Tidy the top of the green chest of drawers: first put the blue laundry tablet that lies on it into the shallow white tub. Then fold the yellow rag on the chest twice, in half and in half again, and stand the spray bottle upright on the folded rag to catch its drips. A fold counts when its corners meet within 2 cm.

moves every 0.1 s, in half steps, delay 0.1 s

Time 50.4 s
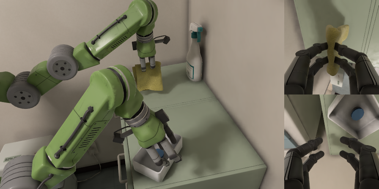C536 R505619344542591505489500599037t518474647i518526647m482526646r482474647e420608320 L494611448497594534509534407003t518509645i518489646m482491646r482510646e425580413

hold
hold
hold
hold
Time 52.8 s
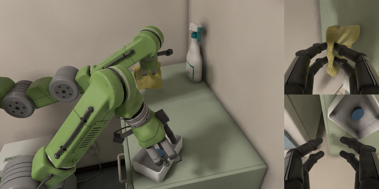C536 R505619344542591505489500599037t518474647i518526647m482526646r482474647e420608320 L494613449493570571507572431003t518508645i518488646m482490647r482509645e426596402

hold
L497498500
hold
hold
hold
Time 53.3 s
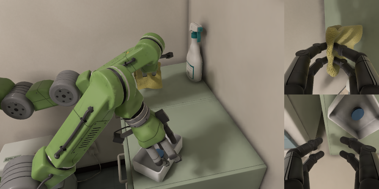C536 R505619344542591505489500599037t518474647i518526647m482526646r482474647e420608320 L494613450493565576507576435003t518508645i518488646m482490647r482509645e425598401

hold
L499502496
L499508493
L499516484501500501500
L502522476
L503526463
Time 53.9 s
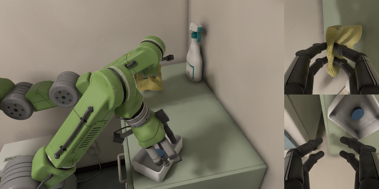C536 R505619344542591505489500599037t518474647i518526647m482526646r482474647e420608320 L494615448492565576506576436003t518508645i518488646m482490647r482509645e425599400

L503526455
L503526449
L503522446
L503518449
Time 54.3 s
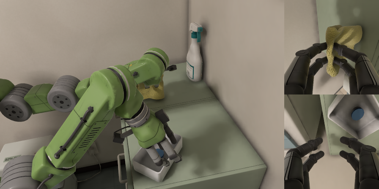C536 R505619344542591505489500599037t518474647i518526647m482526646r482474647e420608320 L495621439492565576506576436003t518508645i518488646m482490647r482509645e425600396

L502516456
L500512469
L499506482
L497500491
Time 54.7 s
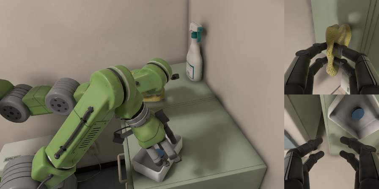C536 R505619343542591505489500599037t518474647i518526647m482526646r482474647e420608320 L496624430492564576506577436003t518508645i518488646m482490647r482509645e425600391

hold
hold
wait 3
L497498503
hold
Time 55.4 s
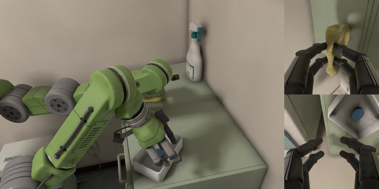C536 R505619343542591505489500599037t518474647i518526647m482526646r482474647e420608320 L496624430492565576506576436003t518508645i518488646m482490647r482509645e425600391

hold
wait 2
R497490500e504492501 L497490500e503488500
R497472500e504476501 L497472500e503472500
R497454500e506458500 L497454500e503458500
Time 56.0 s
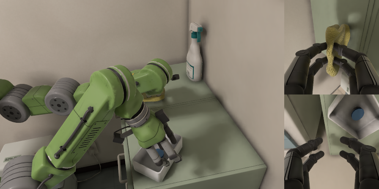C536 R505619344542591505489500599037t518474647i518526647m482526646r482474647e420608320 L496624430492565576506576436003t518508645i518488646m482490647r482509645e425599391

R497444500e506448500 L496444499e503450500
R497444500e506446500 L496444499e503446500
R497448500e504450501 L497448500e503448500
R497456500e503456500 L497456500e503454500
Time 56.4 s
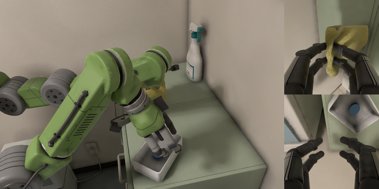C536 R505609344542591505489500599037t518474647i518526647m482526646r482474647e420598320 L496614430492565576506576436003t518508645i518488646m482490647r482509645e426590391

R497466500e501466499 L497468500e501462499
Re501480499 L497484500e500476500
L497494500503500500500
R499500499 L497498500
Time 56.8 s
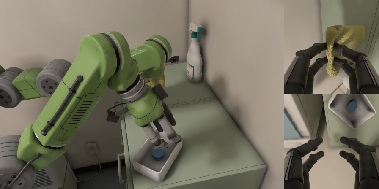C536 R505602344542591505489500599037t518474647i518526647m482526646r482474647e420591320 L496607430492565576506576436003t518508645i518488646m482490647r482509645e426582391

hold
hold
hold
L487500507497498500500
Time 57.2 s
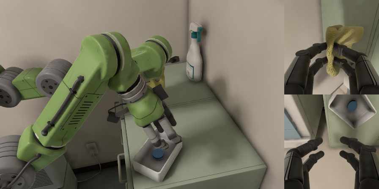C536 R505602344542591505489500599037t518474647i518526647m482526646r482474647e420591320 L496607430492564577506577437003t518508645i518488646m482490647r482509645e426583390

L477502517494494497500
L463504534490488496500
Re503502500 L450506546487482493500e479500535
L437508559483476491500
